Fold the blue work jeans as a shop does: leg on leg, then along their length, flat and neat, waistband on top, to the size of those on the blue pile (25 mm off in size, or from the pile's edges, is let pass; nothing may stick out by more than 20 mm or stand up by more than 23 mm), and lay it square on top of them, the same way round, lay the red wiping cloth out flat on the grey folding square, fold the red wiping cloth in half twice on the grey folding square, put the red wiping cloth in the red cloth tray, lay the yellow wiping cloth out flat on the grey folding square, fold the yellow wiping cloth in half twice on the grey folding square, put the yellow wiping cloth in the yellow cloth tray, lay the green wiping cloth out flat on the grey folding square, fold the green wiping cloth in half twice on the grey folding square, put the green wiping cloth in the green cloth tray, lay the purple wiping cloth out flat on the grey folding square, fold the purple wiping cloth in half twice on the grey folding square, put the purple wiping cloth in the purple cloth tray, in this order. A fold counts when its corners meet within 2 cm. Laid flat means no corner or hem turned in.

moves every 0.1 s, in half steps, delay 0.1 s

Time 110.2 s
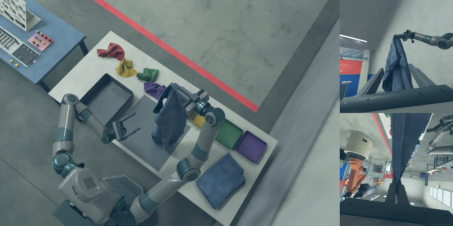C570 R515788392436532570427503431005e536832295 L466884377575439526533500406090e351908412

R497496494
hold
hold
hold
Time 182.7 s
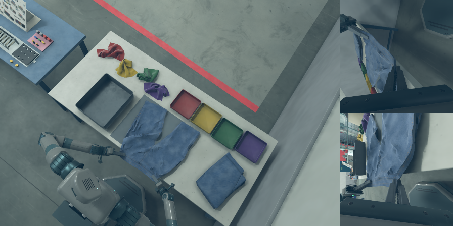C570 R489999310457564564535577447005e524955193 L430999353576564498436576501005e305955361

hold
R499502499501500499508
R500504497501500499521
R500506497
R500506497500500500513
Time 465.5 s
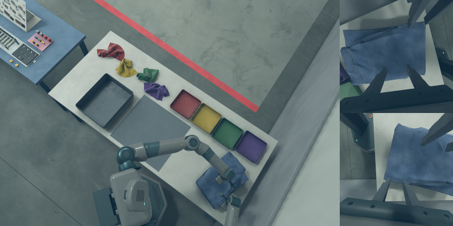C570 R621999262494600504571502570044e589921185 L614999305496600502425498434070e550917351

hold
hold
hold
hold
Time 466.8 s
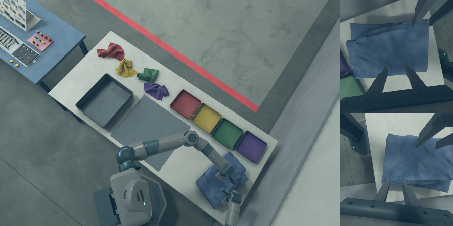C570 R621999270494600506579501561041e591918189 L614999312498600501429499430062e548915359

R491470575506538500500 L501468582498482496500e480482555
R491468581506540500500 L500464586498480496500
R490466585506542500503 L497462592497480494496
R490464588506544500500 L494460595497478494500
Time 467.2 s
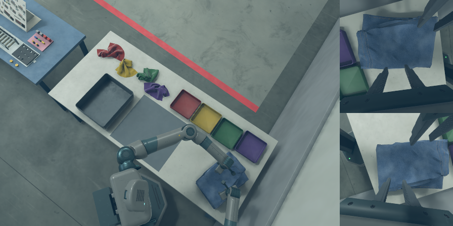C570 R620999281496599510589499545041e592917196 L615999324500600500435500424059e545912368

R490462591507546498497 L493460599497478494500
R492460595507548498500 L495458604497476494500e465476562
R495458598507550498500 L496458605497476494495
R498458601507550498500 L498454606498476493500
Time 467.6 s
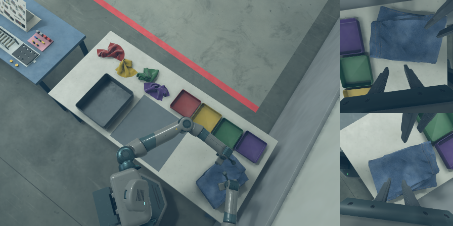C570 R619995295499599514598498522038e593916205 L615996339504600498445501417055e539908380

R499460602507552498500 L501454606498476493500
R498460601508550500500 L499456608498476493500
R496460599508550500500 L499458608497476494496
R493460597508550500503e493484585 L498460606497476494500e468482541
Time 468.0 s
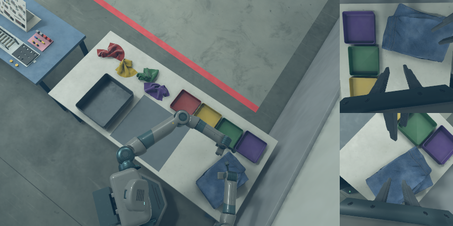C570 R619989311504599516600497494038e593914218 L615989356507600498456501410050e532904389

R491460592507550498500 L500458603498476493500
R491460590507548498495 L499458599498478493500
R493460585507546498494 L499458596498478493495
R494464581507544498500 L498462591498480493500
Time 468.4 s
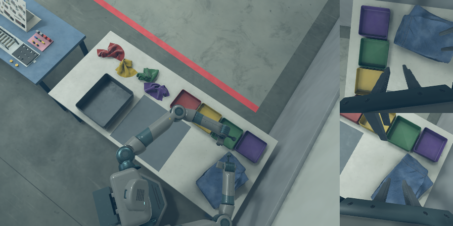C570 R618984326509598519595498468036e592912230 L615983372511599497468501405046e526901397

R496466578507542498500 L500466586498480496500
R496468572506538500500 L500470584498482496500
R496470567504536498500 L501472576498482496496
R496472558504532498503 L499474569500484494500
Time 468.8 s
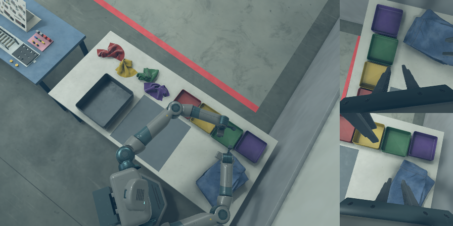C570 R618978338514597519585499447035e589910242 L616978386514599497479500402041e522900401

R495474553504528498500 L499476561501486496500e496492504
R496478543504524498495 L497480551500488497500
R496482534504520498494 L498482541500490497495
R498488523503516500500 L497486530
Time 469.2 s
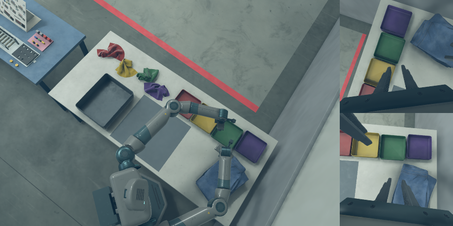C570 R617975348517597518575499434033e586907252 L616975397517599498486500401037e520898404

R498490517503510500500 L499490518
L498492509
R497494503501502499500 L497496503500498500500
L497496497
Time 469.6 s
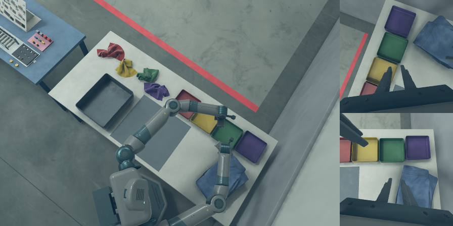C570 R618973351518597518570500429032e584907256 L616973402517598498489500401032e519898404

hold
hold
hold
hold
R500498494 L498498496
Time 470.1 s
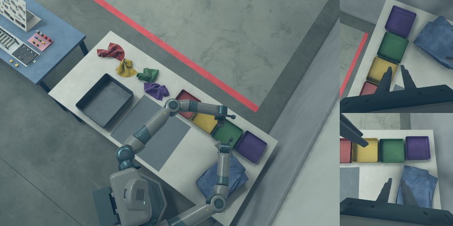C570 R617973352519597518570500428032e584907256 L616973402517598498490500401032e519898404

R500498492 L500498492
hold
hold
hold
hold
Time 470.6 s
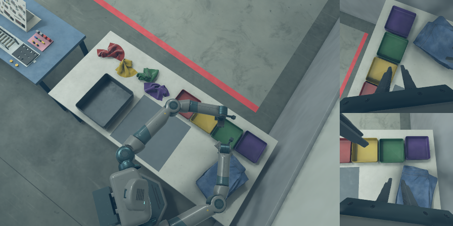C570 R618973351519596518570500428032e585907256 L616973401517598498490500401032e519898404

L497496497
B500501500
B499505502
B499510504
B499516507
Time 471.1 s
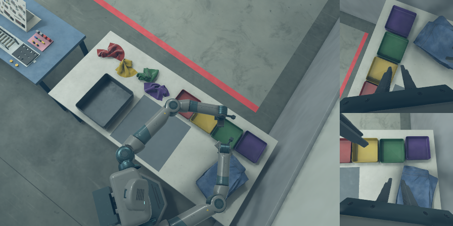C570 R617973352519596519570500429032e584907257 L615973402517599498490500400032e518898405

B499521509
B498526512
B497531514
B497536516
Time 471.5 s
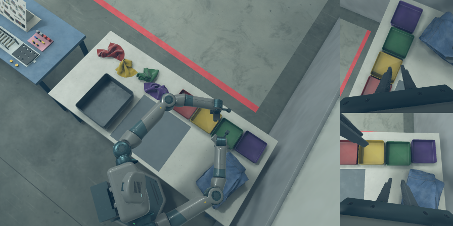C570 R610973366518596519572500431032e581907267 L607973416517599499493500400032e511898414

B497540517
B496544519
B495549522
B495553524
